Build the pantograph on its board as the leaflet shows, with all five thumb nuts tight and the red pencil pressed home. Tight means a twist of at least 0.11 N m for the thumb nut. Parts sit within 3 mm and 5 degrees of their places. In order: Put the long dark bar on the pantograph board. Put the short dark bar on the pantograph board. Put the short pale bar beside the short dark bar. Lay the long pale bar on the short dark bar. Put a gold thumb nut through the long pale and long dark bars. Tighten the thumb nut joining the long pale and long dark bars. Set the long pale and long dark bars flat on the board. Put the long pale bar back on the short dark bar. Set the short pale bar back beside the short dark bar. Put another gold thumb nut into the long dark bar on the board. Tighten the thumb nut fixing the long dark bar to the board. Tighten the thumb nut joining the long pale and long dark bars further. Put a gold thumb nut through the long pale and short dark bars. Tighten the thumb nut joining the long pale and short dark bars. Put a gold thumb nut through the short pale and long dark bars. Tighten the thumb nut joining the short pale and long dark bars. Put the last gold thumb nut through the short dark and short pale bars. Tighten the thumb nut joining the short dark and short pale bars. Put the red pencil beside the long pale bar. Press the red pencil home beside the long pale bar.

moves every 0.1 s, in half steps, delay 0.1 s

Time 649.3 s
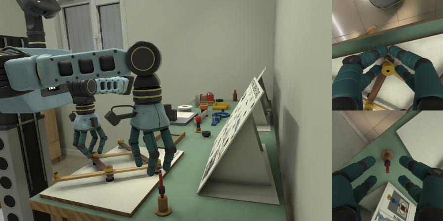C511 R490552373503600500447502585035t519474631i519526631m481526631r481473631e414500382 L433568441501600502561498580000t518508631i519493631m481482631r481521631e450518517

Lt500495497i500509496m500510497r500490497
Lt500491495i500515492m500516494r500484495
Lt500490495i500517491m500517493r500483494
hold
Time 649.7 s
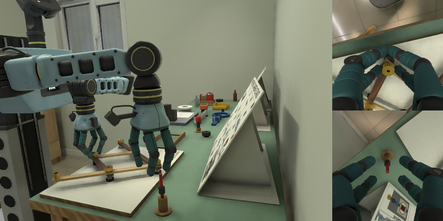C511 R490552373503600500447502585035t519474631i519526631m481526631r481473631e414500382 L433568440501600502561498580000t518506630i519495631m481484631r481518630e450518517

hold
Lr500485495
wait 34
L499498504500516500500
L502500508500532500500
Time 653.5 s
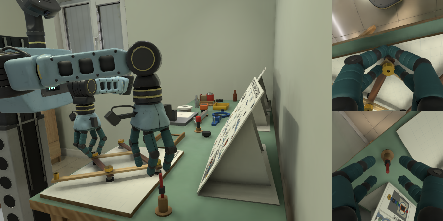C511 R490552373503600500447502585035t519474631i519526631m481526631r481473631e414500382 L433568441501600502561498580000t518506630i519495631m481485631r481518630e450518517

L504500507500544500500
L504500507500548500500e504500505
L504500507500548500500
L504498507500548500500
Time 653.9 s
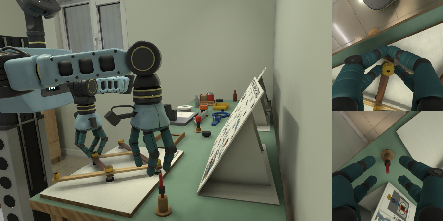C511 R490552373503600500447502585035t519474631i519526631m481526631r481473631e414500382 L433568441501600502576498565000t518506630i519495631m481485631r481518630e451517517

L506498506500548500500
L506498506500550500500
L506498506500550500500
L506500506500548500500
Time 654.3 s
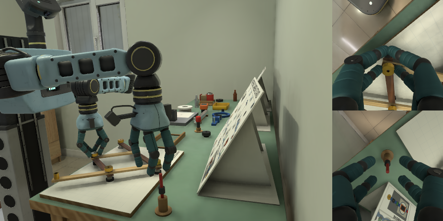C511 R490552373503600500447502585035t519474631i519526631m481526631r481473631e414500382 L434568442501600501591498541000t518506630i519495631m481485631r481518630e451516518

L506500504500548500500
L506500504500548500500
L508500504500548500500
L507498502498548501500
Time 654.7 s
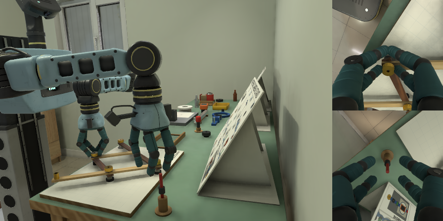C511 R490552373503600500447502585035t519474631i519526631m481526631r481473631e414500382 L435568443502600501599498514000t518506630i519495631m481485631r481518631e452515519

L507498502498548501500
L507498502500548500500
L507500502500548500500
L504500501499548498500
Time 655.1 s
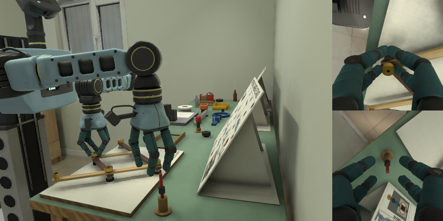C511 R490552373503600500447502585035t519474631i519526631m481526631r481473631e414500382 L436568443502600500599499485000t518506630i519495631m481485631r481518631e453514519

L504498499499550498500
L504498499500550500500
L506498498500548500500
L504498499500548500500
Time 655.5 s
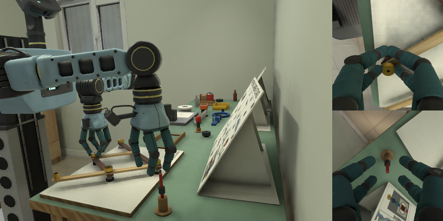C511 R490552373503600500447502585035t519474631i519526631m481526631r481473631e414500382 L437568443502600500591498458000t518506630i519495631m481485631r481518631e453512519

L504498499500548500500
L504498499500548500500
L506498498500548500500
L505498496498548501500m500516494
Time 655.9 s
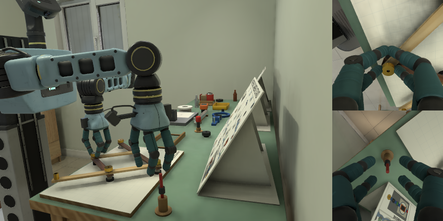C511 R490552373503600500447502585035t519474631i519526631m481526631r481473631e414500382 L438568443502600500577498437000t518506630i519495631m481485631r481518631e453511518

L505498496498548501500
L503498497498548501500
L503500497500548500500
L503500495500550500500
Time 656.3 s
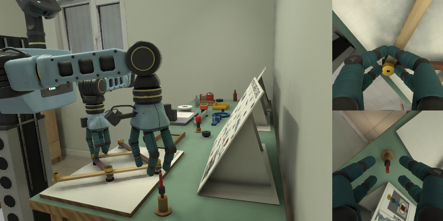C511 R490552373503600500447502585035t519474631i519526631m481526631r481473631e414500382 L439568442501600499554498416000t518506630i519495631m481485631r481518631e453510518

L502500493499548498500
L502498493499548498500
L501498496499548498500
L501500496500548500500
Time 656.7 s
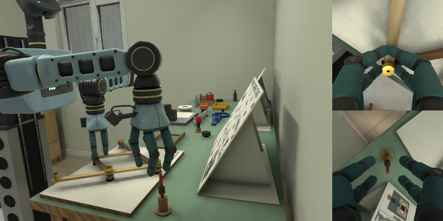C511 R490552373503600500447502585035t519474631i519526631m481526631r481473631e414500382 L440568442501600499531498405000t518506630i519495631m481485631r481518631e452509516

L499500496500548500500
L499500496500548500500
L498500494498550501500
L498498494498550501500
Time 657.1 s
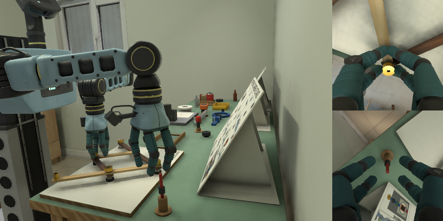C511 R490552373503600500447502585035t519474631i519526631m481526631r481473631e414500382 L440568441501600499503499400000t518506630i519495631m481485631r481518631e452508515

L498498494498548501500
L498498494500546500500
L497498497500532500500
hold
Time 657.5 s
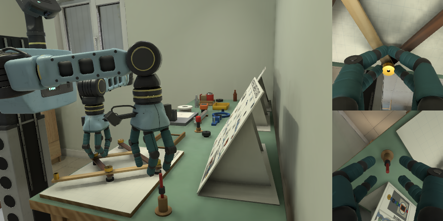C511 R490552373503600500447502585035t519474631i519526631m481526631r481473631e414500382 L441568440500600498472498404000t518506630i519495631m481485631r481518631e451508514

hold
hold
hold
L498498501500516500500
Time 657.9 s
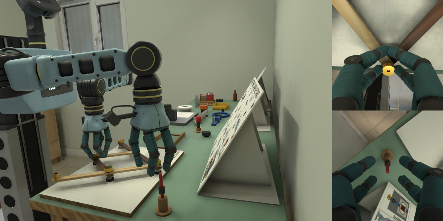C511 R490552373503600500447502585035t519474631i519526631m481526631r481473631e414500382 L440568439500600498465498406000t518506630i519495631m481485631r481518631e451508514

L495498497500532500500
L494498496500544500500
L494498496500548500500
L494498496500550500500
